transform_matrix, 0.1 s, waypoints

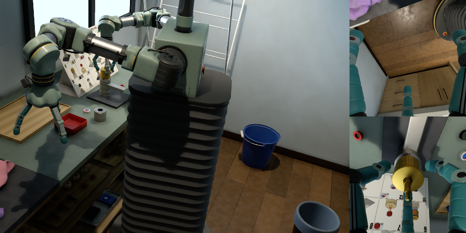R 434 -375 955, 0 0 -100, 57 82 0, 64, tips 0 -39 146, 35 20 147, -35 20 146. L 348 492 1138, 0 0 -100, 0 -100 0, 142, tips 0 82 147, 71 -41 147, -71 -41 147. Base. Camera -111 1419 1786, 8 -86 -50, -98 -15 11
right matrix: -0.822 0.569 0.001 0.434 0.569 0.822 0.000 -0.375 -0.001 0.001 -1.000 0.955; gripper: 0.064; thumb: 0.000 -0.039 0.146; index: 0.035 0.020 0.147; middle: -0.035 0.020 0.146
left matrix: 1.000 0.000 -0.002 0.348 0.000 -1.000 0.000 0.492 -0.002 0.000 -1.000 1.138; gripper: 0.142; thumb: 0.000 0.082 0.147; index: 0.071 -0.041 0.147; middle: -0.071 -0.041 0.147
base: 0.000 0.000 0.000

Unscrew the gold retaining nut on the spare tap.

right matrix: -0.541 0.841 0.001 0.435 0.841 0.541 0.000 -0.374 0.000 0.001 -1.000 0.954; gripper: 0.062; thumb: 0.000 -0.038 0.146; index: 0.033 0.019 0.147; middle: -0.033 0.019 0.146
left matrix: 1.000 0.000 -0.001 0.347 0.000 -1.000 0.000 0.492 -0.001 0.000 -1.000 1.138
